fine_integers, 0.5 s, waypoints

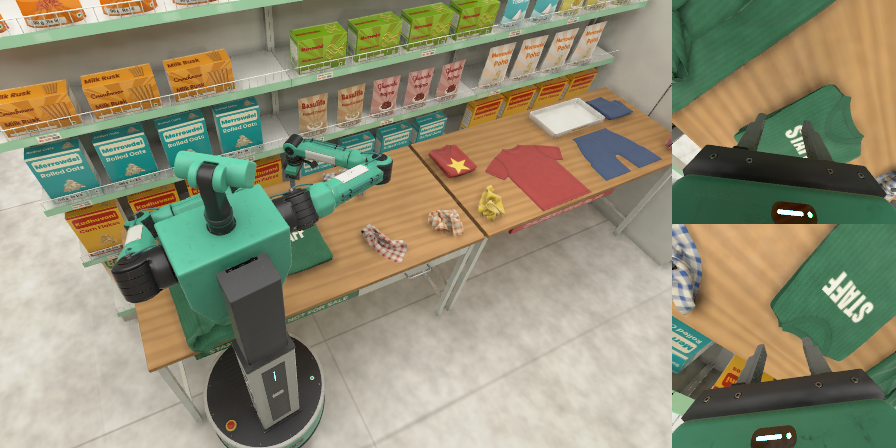R 476 -446 999, -1 2 -100, -70 72 2, 54. L 381 -171 981, -1 0 -100, 70 -71 0, 54. Base. Camera -728 154 2359, 52 -36 -77, -52 -85 4
47634,-44574,99908,11800,-29076,-293,5363,38074,-17077,98102,29071,11888,-147,5406,0,0,0

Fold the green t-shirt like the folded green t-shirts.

56050,-26455,95138,16185,-26902,-891,5363,51483,-3084,94274,26943,16233,-763,5406,-2,1,2
